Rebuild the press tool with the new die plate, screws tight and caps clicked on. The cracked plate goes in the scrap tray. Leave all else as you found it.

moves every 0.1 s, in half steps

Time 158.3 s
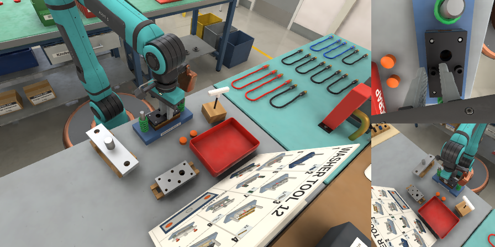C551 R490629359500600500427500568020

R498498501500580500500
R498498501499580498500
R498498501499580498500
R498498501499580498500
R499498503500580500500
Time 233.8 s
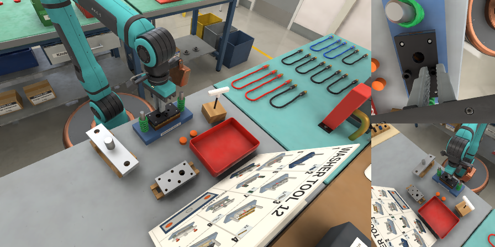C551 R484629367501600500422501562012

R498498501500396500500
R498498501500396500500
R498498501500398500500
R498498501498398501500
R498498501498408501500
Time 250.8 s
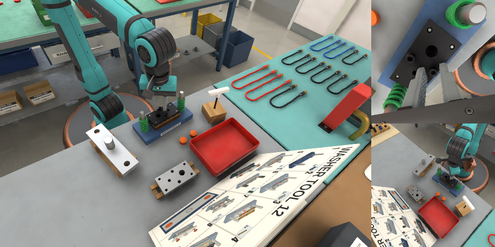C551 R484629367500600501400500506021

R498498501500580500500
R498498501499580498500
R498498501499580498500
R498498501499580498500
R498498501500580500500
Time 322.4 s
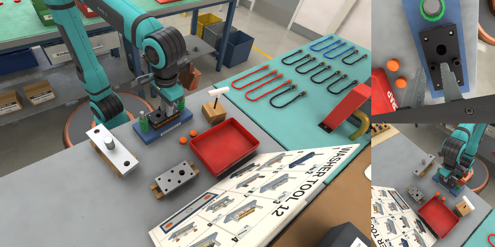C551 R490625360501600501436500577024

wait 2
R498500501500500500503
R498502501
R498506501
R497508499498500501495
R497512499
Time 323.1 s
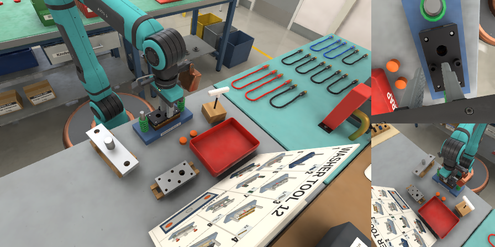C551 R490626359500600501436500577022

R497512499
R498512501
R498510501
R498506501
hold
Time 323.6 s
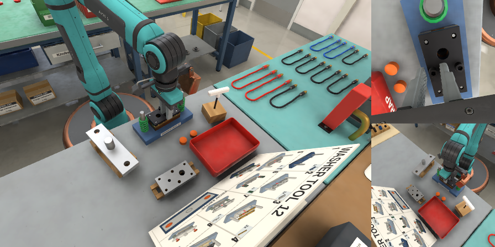C551 R490629359500600500436500577022

hold
hold
R498498501500500500493
hold
R498498501500500500494
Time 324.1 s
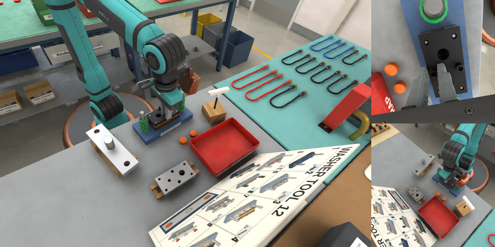C551 R490629359500600500436500577015

hold
hold
hold
R498498501500500500496
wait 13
R498498501500492500500
R498498501500480500500
R498498501500468500500
R498498501500462500500
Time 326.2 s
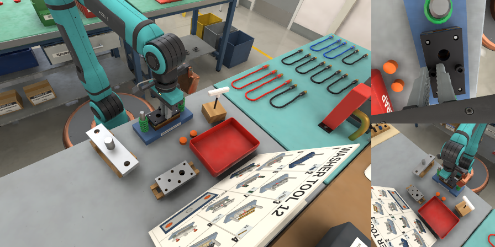C551 R490629359500600500430500571012

R498498501500460500500
R499498503500460500500
R499498503500460500500
R499498503500460500500
R498498501500460500500
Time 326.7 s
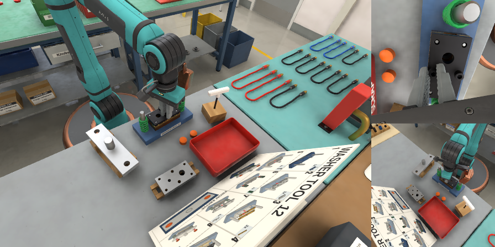C551 R490629359500600500412500548013

R498498501500460500500
R498498501500460500500
R498498501500460500500
R498498501500460500500
R498498501500460500500
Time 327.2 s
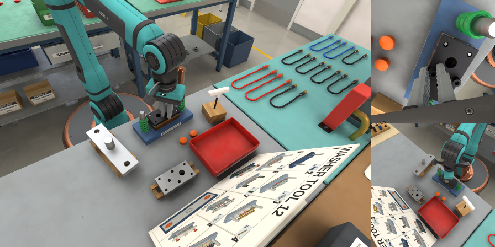C551 R490629359500600500402500521012

R498498501500458500500
R498498501500458500500
R498498501500460500500
R498498501500460500500
R498498501500468500500
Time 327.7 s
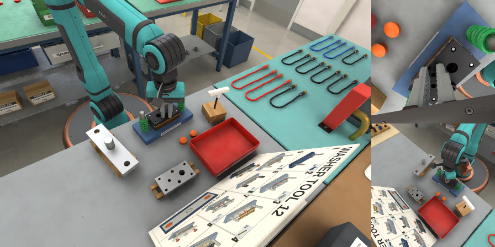C551 R490629359500600500400500492012

R498498501500478500500
hold
hold
hold
R498498501500500500515
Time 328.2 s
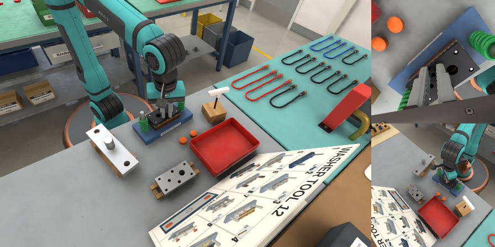C551 R490629359500600500402500483012

R498498501500500500508
hold
hold
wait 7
R498498501500514500500
R499498503500538500500
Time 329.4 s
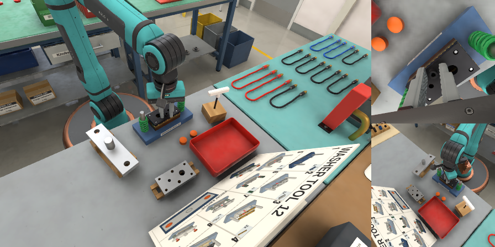C551 R490629359500600500401500484020

R499498503500562500500
R499498503500576500500
R498498501500580500500
R498498501500580500500
R498498501500580500500
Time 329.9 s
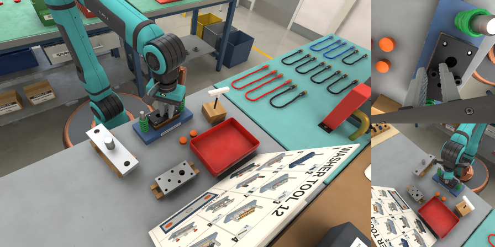C551 R490629359500600500406500533020

R499498503499580498500
R499498503499580498500
R499498503499580498500
R498498501500580500500
R498498501500580500500
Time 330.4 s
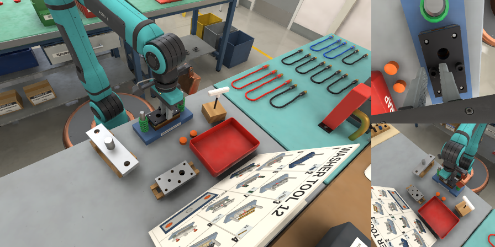C551 R490629359500600500440500580020

R498498501500580500500
R498498501500580500500
R498498501500580500500
R498498501500580500500
R498498501500580500500
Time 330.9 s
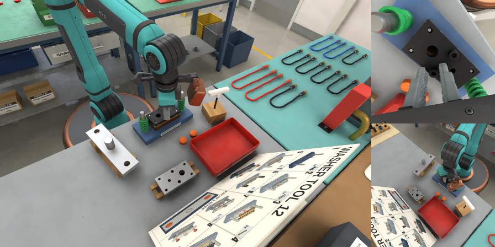C551 R490629359500600500494500600020

R498496501500580500500
R499496503500580500500
R499498503498580501500
R499498503498580501500
R498498501498580501500
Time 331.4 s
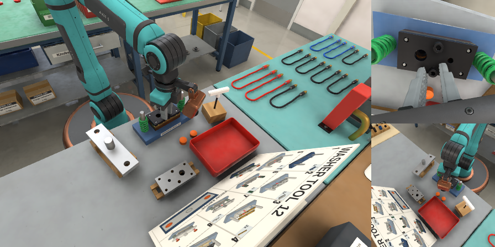C551 R490629359500600500550500587020

R498498501500580500500
R498498501499580498500
R499498503499580498500
R499498503500580500500
R498498501500578500500
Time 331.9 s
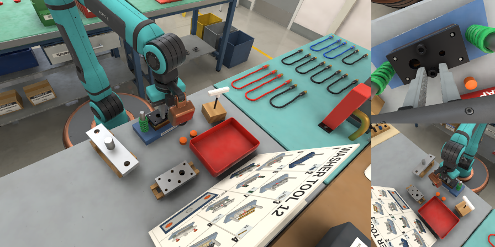C551 R490629359500600500589500545020

R498498501500566500500
hold
R499498503500518500500
hold
hold
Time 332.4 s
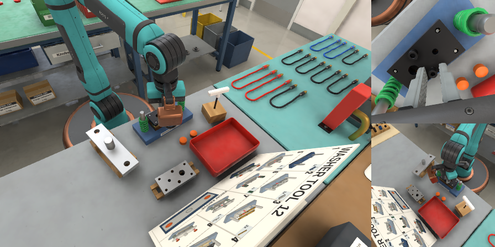C551 R490629359500600500599500517020

R498498501
hold
hold
R498498501500500500493
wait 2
R498498501500500500504
hold
R498498501500500500495
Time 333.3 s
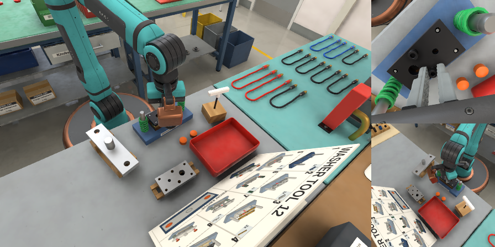C551 R490629359500600500599500517014

hold
hold
hold
R499498503500500500496
hold
hold
hold
R498498501
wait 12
R498498501500482500500
R498496501500454500500
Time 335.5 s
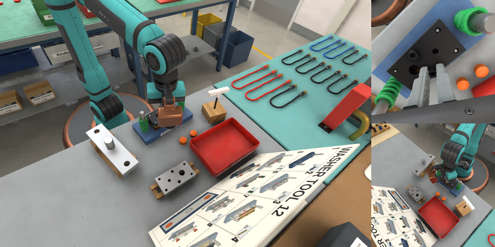C551 R490629359500600500598500518012

R498496501500424500500
R498496501499410498500
R498498501499404498500
R498498501499404498504
R498498501500404500500
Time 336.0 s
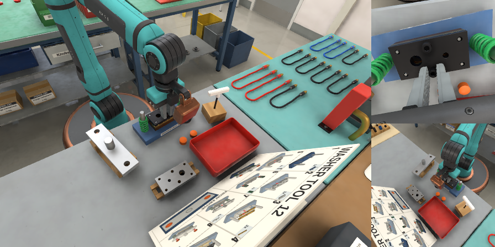C551 R490629359500600500571500571013

R498498501500404500500
R498498501500404500500
R498498501500404500500
R498498501500406500500
R498496501500404500500
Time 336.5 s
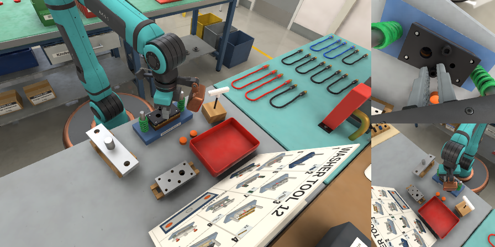C551 R490629359500600500509500600013

R498496501500404500500
R498496501500404500500
R498498501500406500500
R498498501500406500500
R498498501500404500500
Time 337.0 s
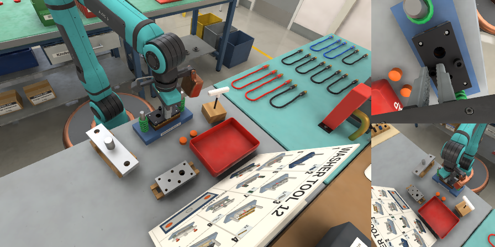C551 R490629359500600500444501583012

R498498501500404500500
R498498501500404500500
R498498501500404500500
R498498501500404500500
R498498501501404502500
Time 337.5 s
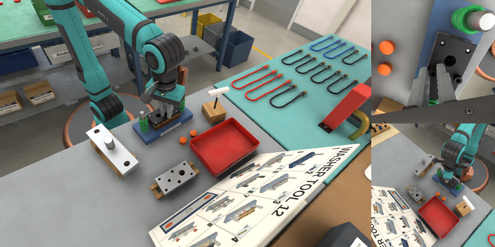C551 R490629359501600500404501528013

R498498501501404502500
R499496503501404502500
R499496503500422500500
R498498501500450500500
R498498501
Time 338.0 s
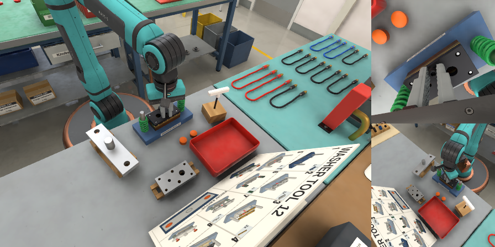C551 R490629359500600500405500468013

hold
hold
hold
hold
R498496501
hold
hold
R498498501
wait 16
R498498501500500500514
R498498501500500500508
hold
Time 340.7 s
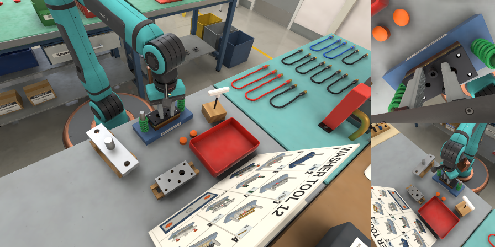C551 R490629359500600501406500466026

hold
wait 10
R498498501500506500500
R498498501500528500500
R498498501500554500500
R499498503500572500500
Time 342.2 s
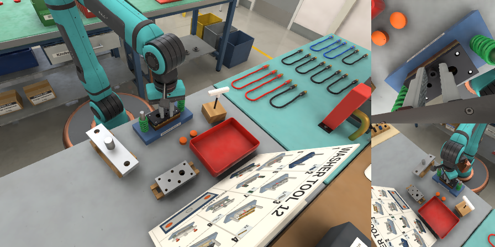C551 R490629359500600501402500478020

R499498503500578500500
R499498503500580500500
R498498501500580500500
R498498501499580498500
R498498501499580498500
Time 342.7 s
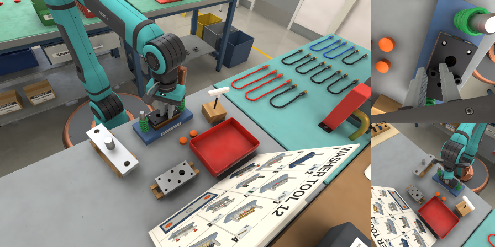C551 R490629359500600501406500535020

R498498501499580498500
R498498501500580500500
R498498501500580500500
R498498501500580500500
R498498501500580500500
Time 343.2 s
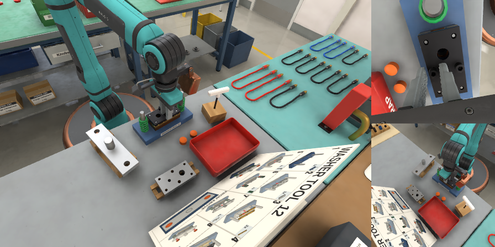C551 R490629359500600500436500577020

R498498501500580500500
R498498501500580500500
R498498501500580500500
R498496501500580500500
R498498501500580500500
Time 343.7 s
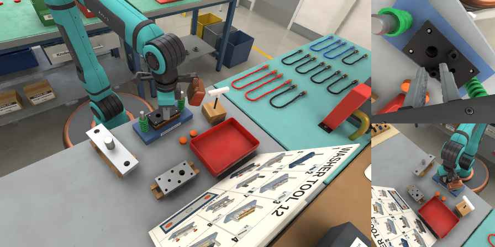C551 R490629359500600500495500600020

R499498503500580500500
R499498503498580501500
R499498503498580501500
R498498501498580501500
R498498501499578498500
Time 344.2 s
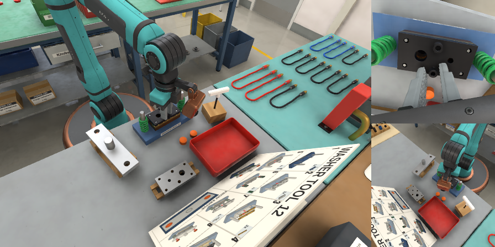C551 R490629359500600500551500586020

R498498501499578498500
R498498501499580498500
R498498501500580500500
R498498501500574500500
R498498501500552500500
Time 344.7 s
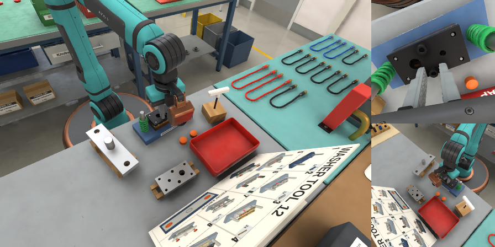C551 R490629359500600500589500545020

hold
hold
R501498502
hold
hold
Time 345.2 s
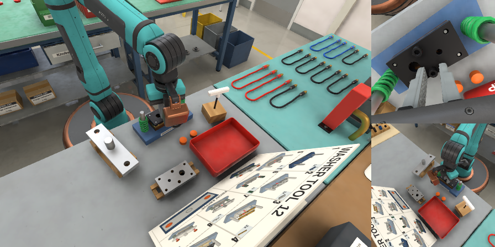C551 R490629359500600499594500534020

hold
R498496501500500500493
hold
R498498501500500500495
hold
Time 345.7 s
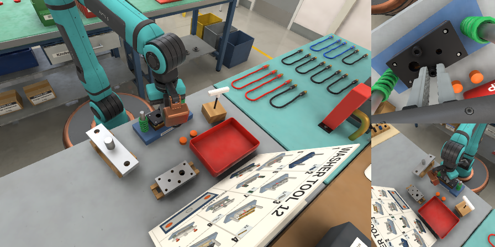C551 R490629359500600500594500534013

R498498501500500500495
R498498501500500500504
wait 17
R499498503500492500500
R499498503500464500500
R499498503500430500500
R498498501500406500500
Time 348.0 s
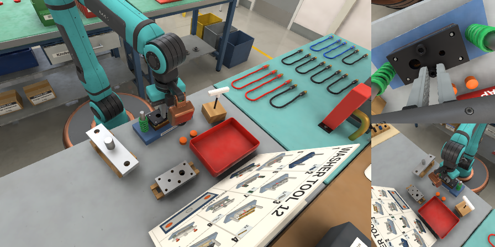C551 R490629359500600500584500555013

R498498501500398500500
R498498501500398500500
R498498501500398500500
R498498501500396500500
R498498501502396499500
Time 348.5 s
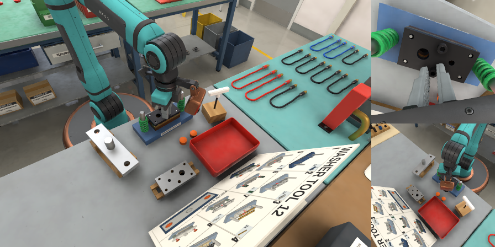C551 R490629359500600499525501597013

R498498501502396499500
R498498501502396499500
R498498501500396500500
R498498501500396500500
R498498501500396500500
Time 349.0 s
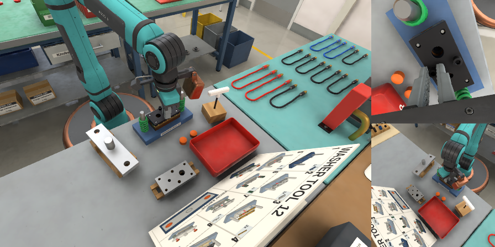C551 R490629359500600500452500588012

R498498501500396500500
R498498501500396500500
R499498503500396500500
R499498503500396500500
R498498501500396500500
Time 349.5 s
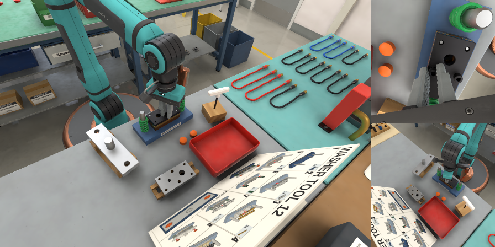C551 R490629359501600500405500531013

R498496501500398500500
R498496501500398500500
R498496501500404500500
R498498501500432500500
hold
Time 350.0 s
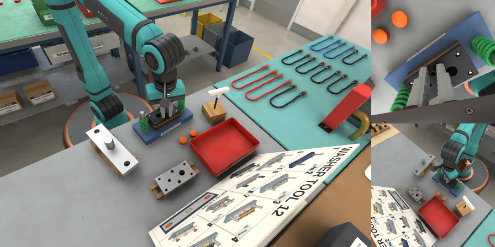C551 R490629359501600501405501468013

hold
hold
hold
hold
hold
R498496501
hold
R498494501
R498498501
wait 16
R498498501500500500514
R498498501500500500508
hold
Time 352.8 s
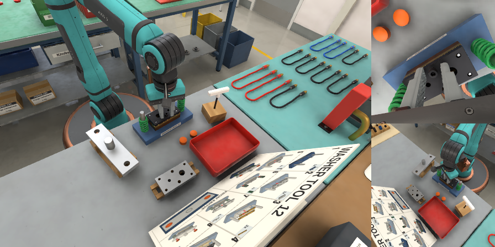C551 R490629359501600501406501466020

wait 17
R498496501
hold
hold
R499498503500514500500
R499498503500538500500
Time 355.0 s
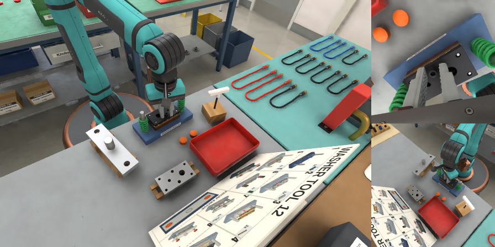C551 R490628359500600501405501469020

R499498503500562500500
R498498501500576500500
R498498501500580500500
R498498501500580500500
R498498501500580500500
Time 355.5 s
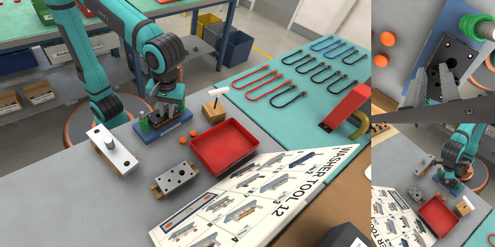C551 R490628359500600500403500523020

R498498501499580498500
R498498501499580498500
R498498501499580498500
R498498501500580500500
R500498500500580500500
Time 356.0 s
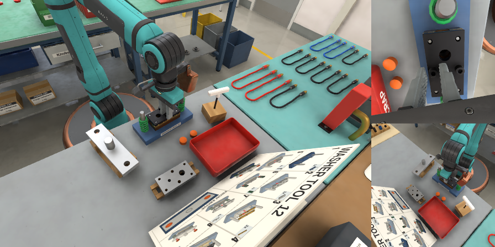C551 R490628359501600500431501573020

R500498500500580500500
R498498501500580500500
R497498502500580500500
R497498502500580500500
R498498501500580500500
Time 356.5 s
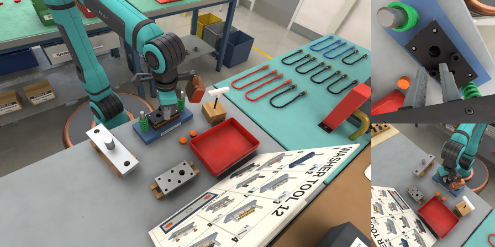C551 R490629359500600500483500598020

R498498501500580500500
R498498501500580500500
R498498501500580500500
R498498501498580501500
R499498503498580501500
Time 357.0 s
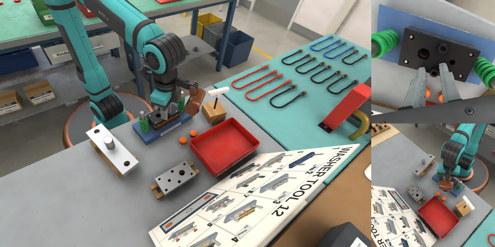C551 R490629359500600500540500592020

R499498503498578501500
R499498503499578498500
R498498501499580498500
R498498501500580500500
R498498501500580500500
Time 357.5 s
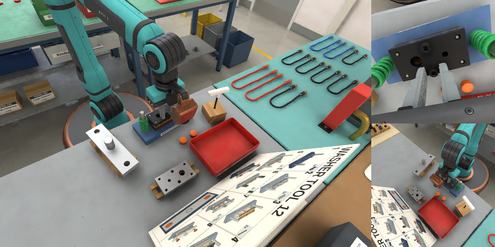C551 R490629359500600499580501560020

R500498500500566500500
R498498501500542500500
hold
hold
hold
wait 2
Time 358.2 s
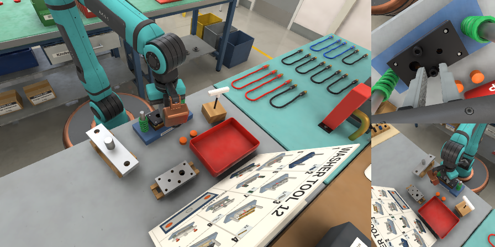C551 R490629359499600500594501534020

hold
R499498503500500500493
hold
R499498503500500500495
R498496501
R498496501500500500495
R498496501500500500504
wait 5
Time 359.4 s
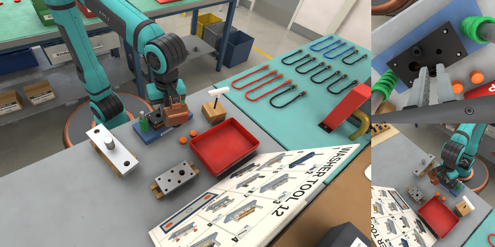C551 R490629359499600500594501534012

hold
R498498501
hold
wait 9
R498498501500484500500
R498498501499458498500
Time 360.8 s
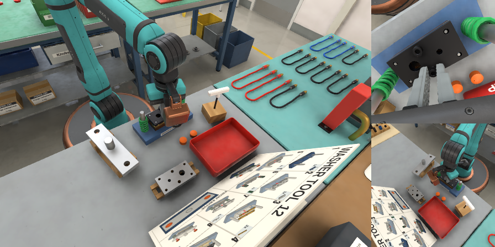C551 R490628359499600500593501537012

R498498501499432498500
R498498501499416498500
R498498501500412500500
R498498501500412500500
R498498501500412500500
